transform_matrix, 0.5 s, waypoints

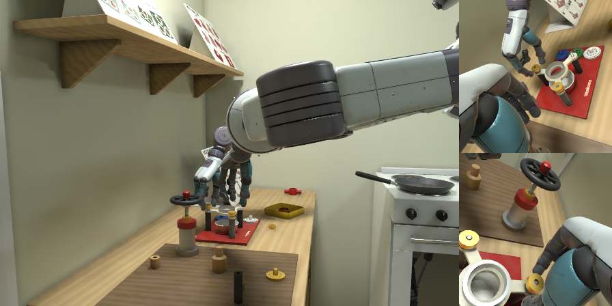R 850 -127 113, -1 -2 -100, 31 95 -2, 19, tips 21 30 153, 23 86 155, 9 55 92. L 676 48 189, 0 0 -100, -80 60 0, 49, tips 21 -23 153, 30 -93 155, 6 -93 154. Base. Camera 281 1090 457, 37 -92 -12, -93 -37 -1
right matrix: -0.950 0.311 -0.008 0.850 0.311 0.950 -0.021 -0.127 0.001 -0.022 -1.000 0.113; gripper: 0.019; thumb: 0.021 0.030 0.153; index: 0.023 0.086 0.155; middle: 0.009 0.055 0.092
left matrix: -0.602 -0.798 -0.003 0.676 -0.798 0.603 -0.003 0.048 0.004 0.001 -1.000 0.189; gripper: 0.049; thumb: 0.021 -0.023 0.153; index: 0.030 -0.093 0.155; middle: 0.006 -0.093 0.154
base: 0.000 0.000 0.000

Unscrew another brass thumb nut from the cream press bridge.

right matrix: -0.571 0.821 0.006 0.850 0.821 0.571 -0.001 -0.125 -0.004 0.004 -1.000 0.113; gripper: 0.020; middle: 0.008 0.055 0.092
left matrix: -0.602 -0.798 -0.003 0.677 -0.798 0.602 -0.004 0.048 0.005 0.000 -1.000 0.189; thumb: 0.022 -0.023 0.153; index: 0.030 -0.092 0.154; middle: 0.006 -0.092 0.154
